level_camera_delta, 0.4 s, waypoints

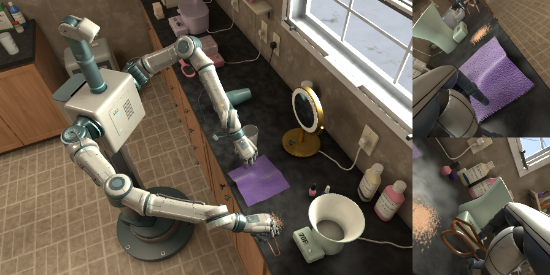R 110 1054 458, 43 86 -28, 89 -35 29, 17, tips 15 19 122, 15 69 122, 7 32 70, -8 29 64, -17 31 56. L 50 1116 810, 8 100 2, -51 2 86, 32, tips 16 0 124, 21 -58 122, 6 -36 87, -8 -31 78, -19 -32 71. Camera 1135, -8 75 66, 99 11 0

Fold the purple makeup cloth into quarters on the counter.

R500500500500500500484t500511498i501489498m500500500r500500498l501500501 L500496500500500500509t498509498i500500501m500500500r500500500l500500500
